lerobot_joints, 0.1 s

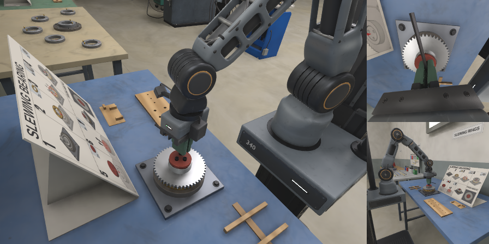R joints 11 14 121 -1 44 66, 427 -76 109, 1 -2 -100, -97 -24 0, 5. Torso joints 505. Base. Camera 652 214 482, -47 -61 -63, -83 55 8
{"j1.pos": 11.3, "j2.pos": 14.4, "j3.pos": 121.5, "j4.pos": -1.3, "j5.pos": 43.6, "j6.pos": 66.0, "grip.pos": 5, "t1.pos": 505.0, "forward.pos": 0.0, "left.pos": 0.0, "turn_left.pos": 0.0}

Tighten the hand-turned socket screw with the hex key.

{"j1.pos": 11.2, "j2.pos": 14.9, "j3.pos": 121.5, "j4.pos": -1.5, "j5.pos": 43.2, "j6.pos": 80.2, "grip.pos": 0, "t1.pos": 504.7, "forward.pos": -0.1, "left.pos": 0.0, "turn_left.pos": 0.0}
